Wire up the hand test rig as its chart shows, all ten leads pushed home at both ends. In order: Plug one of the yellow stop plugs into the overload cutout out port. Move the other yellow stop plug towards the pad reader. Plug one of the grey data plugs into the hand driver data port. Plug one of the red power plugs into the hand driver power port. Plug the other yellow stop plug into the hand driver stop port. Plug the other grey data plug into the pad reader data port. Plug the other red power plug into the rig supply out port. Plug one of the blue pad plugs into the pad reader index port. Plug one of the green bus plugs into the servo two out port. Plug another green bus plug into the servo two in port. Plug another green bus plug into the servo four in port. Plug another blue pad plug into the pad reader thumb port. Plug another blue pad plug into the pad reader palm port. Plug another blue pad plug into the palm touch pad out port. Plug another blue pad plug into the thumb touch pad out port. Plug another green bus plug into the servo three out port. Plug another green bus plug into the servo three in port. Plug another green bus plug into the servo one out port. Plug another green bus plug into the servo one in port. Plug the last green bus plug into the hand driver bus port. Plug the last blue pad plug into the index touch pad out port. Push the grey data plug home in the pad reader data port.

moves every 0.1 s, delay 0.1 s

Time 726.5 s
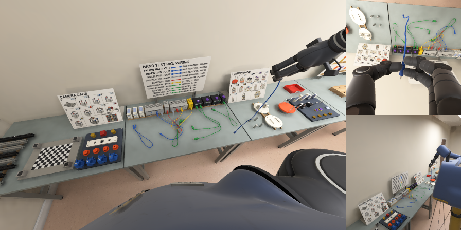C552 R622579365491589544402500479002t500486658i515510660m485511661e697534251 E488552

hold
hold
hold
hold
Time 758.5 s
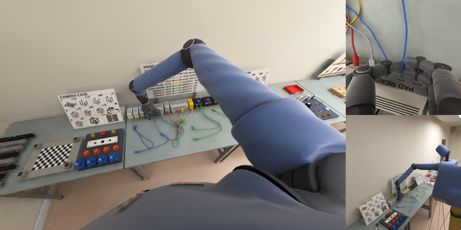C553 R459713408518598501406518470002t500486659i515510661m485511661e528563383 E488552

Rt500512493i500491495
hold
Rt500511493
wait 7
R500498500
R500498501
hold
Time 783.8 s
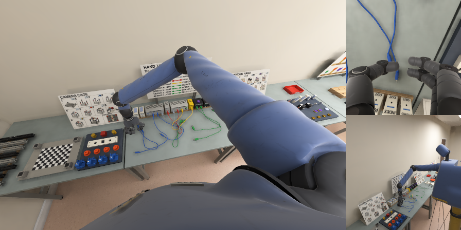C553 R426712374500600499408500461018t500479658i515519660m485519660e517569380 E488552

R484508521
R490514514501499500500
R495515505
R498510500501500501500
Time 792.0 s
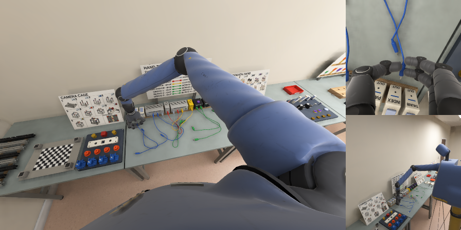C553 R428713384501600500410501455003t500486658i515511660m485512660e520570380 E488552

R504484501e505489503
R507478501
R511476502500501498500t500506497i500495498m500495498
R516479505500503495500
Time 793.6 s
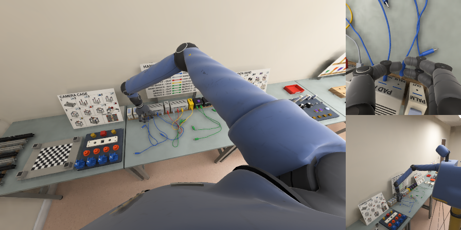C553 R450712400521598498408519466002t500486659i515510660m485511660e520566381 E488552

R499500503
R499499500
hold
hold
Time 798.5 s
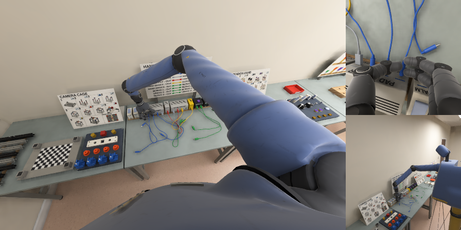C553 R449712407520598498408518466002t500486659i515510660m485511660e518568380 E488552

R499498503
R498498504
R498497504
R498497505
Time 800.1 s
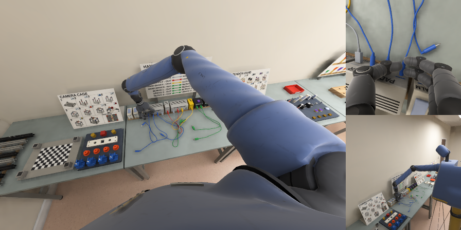C553 R449712408520598498408518466002t500486659i515510660m485511661e518568380 E488552

R499494499t500495500i500506500m500505500
R499493498i500503500m500503500
R498491498t500499500
hold
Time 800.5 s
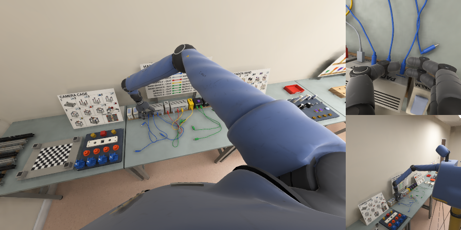C553 R449710408520598499408518466013t500481659i515517660m485517660e518567380 E488552

Rt500501500
hold
hold
R499495496t500499500i500501500m500501500
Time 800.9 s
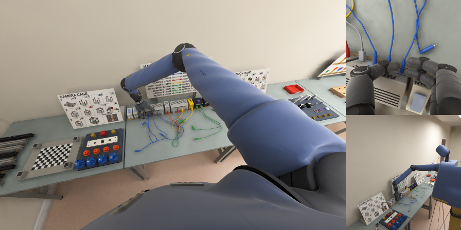C553 R448709408520598499408518466012t500482658i515517660m485517660e518566380 E488552

R499490492t500497500i500503500m500503500
R499486488500498500500
R498484486500495501500
R498488487499489502500
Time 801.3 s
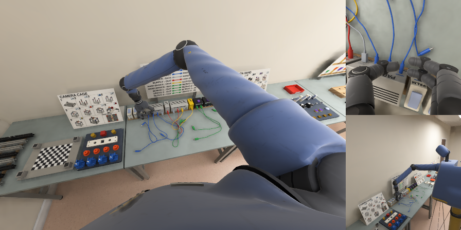C553 R448705404520598499409518464017t500479659i515519660m485519660e520564381 E488552

R498494489498484503500e503490501
R498497491498483503500
R497497491499482503500
R498498490499482503500
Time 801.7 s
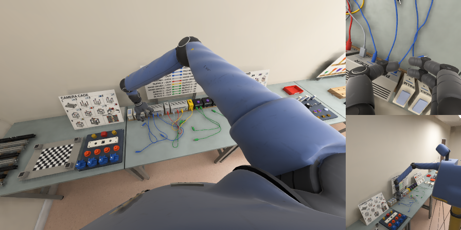C553 R447706400516599501419514443018t500479659i515520660m485520660e522560382 E488552

R497495491498482503500
R498496490498482503500
R499497490498482503500
R498497491498483504500e506491501
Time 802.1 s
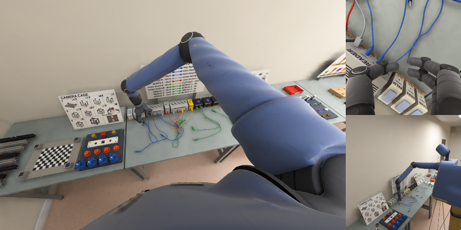C553 R446704396510599503440508420018t500479659i515520660m485520660e526556383 E488552

R498496491499483503500
R497496490499482503500
R497498489498482503500
R497496491498482504500
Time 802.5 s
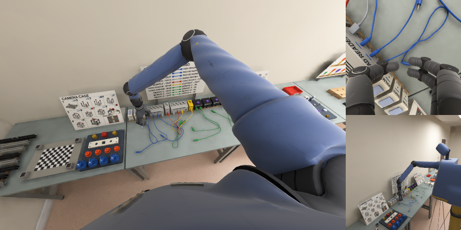C553 R445706392505600502464504407018t500479659i515520660m485520660e528554384 E488552

R497497492498482503500
R497498493499482503500
R497498495499483502500
R498500498499483501500
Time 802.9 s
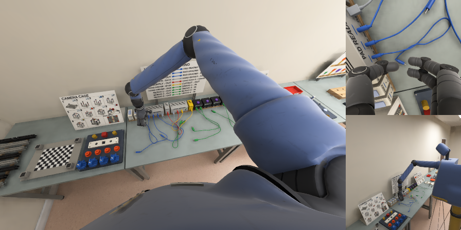C553 R444705389500600501487501401018t500479659i515520660m485520660e529552384 E488552

R497502500500482500500e497503499
R497503501500482500500e500510500
R497502501500482500500
R497500502500482500500
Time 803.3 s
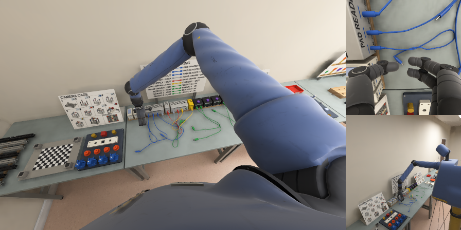C553 R443703390500600500515501401018t500479659i515520660m485520660e529549384 E488552

R497502501500482500500e497507499
R497503501501482500500e502514501
R498503501501482500500
R498501502500482500500
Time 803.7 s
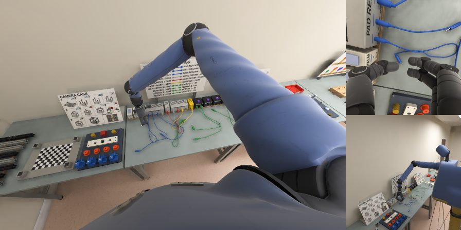C553 R442704391500600501542501409018t500479659i515520660m485520660e528551384 E488552

R498505500500482499500e496509499
R497502501500482500500e502513500
R498503500500482500500
R497501502501482500500
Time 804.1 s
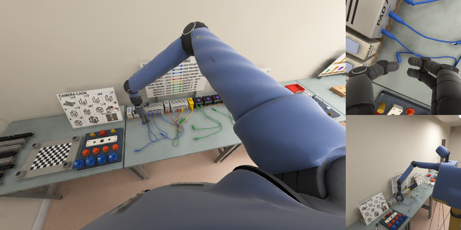C553 R441702392500600500565501424018t500479659i515520660m485520660e527548383 E488552

R496503503501482500500e494507499
R496509503500482499500e499519500
R497513505500483500500
R498517505500486500500
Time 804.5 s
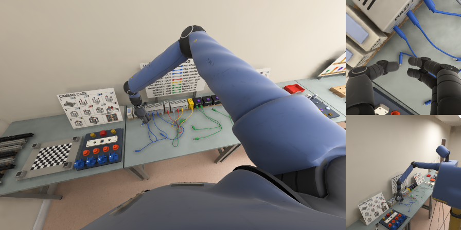C553 R440706394500600501584500445018t500479659i515520660m485520660e525550383 E488552

R497514506501490500500e495517498
R498515501e500524499
R499512499
Re502514500
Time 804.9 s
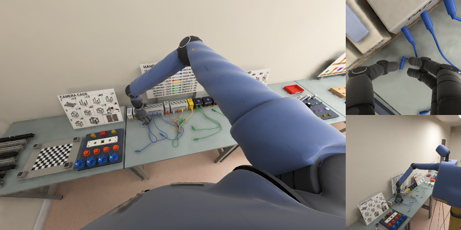C553 R439716396500600500590500456018t500479659i515520660m485520660e524561382 E488552

hold
R500498499500500500500
hold
hold
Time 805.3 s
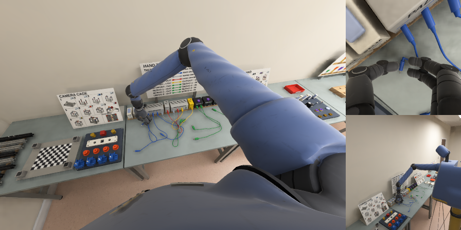C553 R439715396500600501590500456018t500479659i515520660m485520660e525561383 E488552

hold
hold
R499501500
R498503500
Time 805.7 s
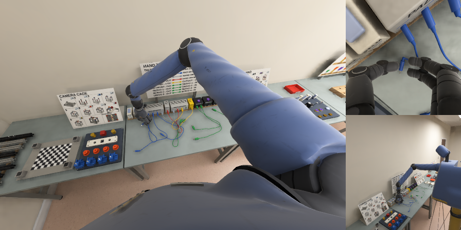C553 R439715396500600501590500456018t500479659i515520660m485520660e525562383 E488552

R497503500500499500500
R497503501
R498504500
R499505498
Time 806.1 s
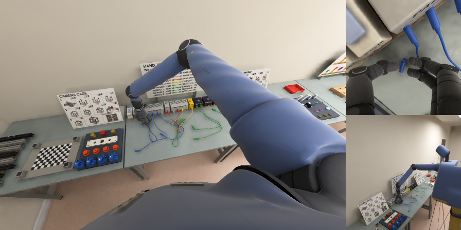C553 R439717397500600500590500457018t500479659i515520660m485520660e524563382 E488552

R500505498500500500500
R500504498
R499503499
R499502499i500500501
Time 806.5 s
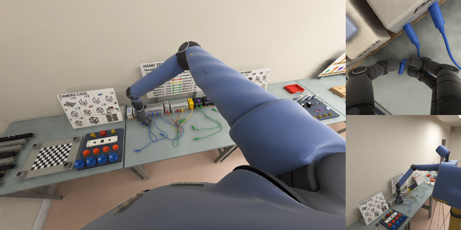C553 R439720396500600500590500457018t500479659i515520660m485520660e523565382 E488552

R499502499
hold
R499501499
R500502499
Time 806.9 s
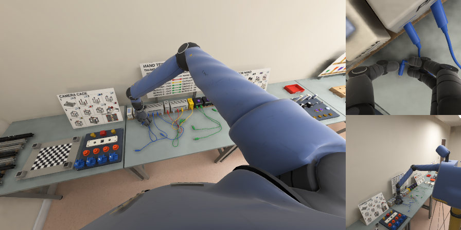C553 R438721396500600500590500457018t500479658i515519660m485520660e523566382 E488552

R500502498
R499499499
hold
R500499499
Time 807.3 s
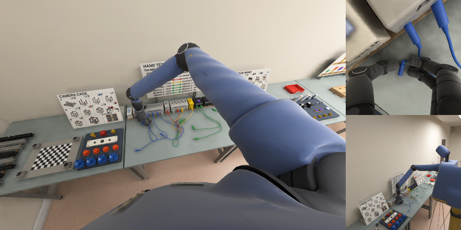C553 R438721396500600500590500457018t500479658i515519660m485520660e522566382 E488552

hold
Ri500501500
hold
hold
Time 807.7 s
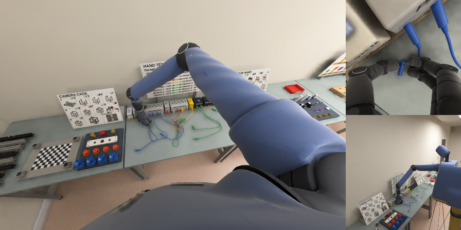C553 R439721396500600500590500457018t500479658i515519660m485520660e523566382 E488552

Ri500501501
R500500500t500502500i500499500m500498500
Rt500505500i500496500m500495500
Ri500495500
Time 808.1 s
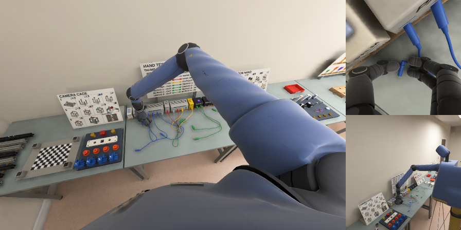C553 R439721397500600500590500457016t500480658i515519660m485519660e523566382 E488552

Rt500504500m500495500
Rt500498500i500495500m500495500
Ri500495500m500501500
Ri500495500
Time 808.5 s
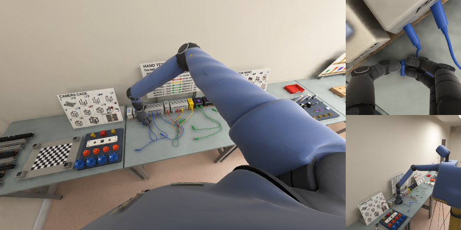C553 R439721397500600500590500457009t500482659i515514660m485514660e523566382 E488552

Ri500495500
Ri500495500
Ri500495500
Ri500495500
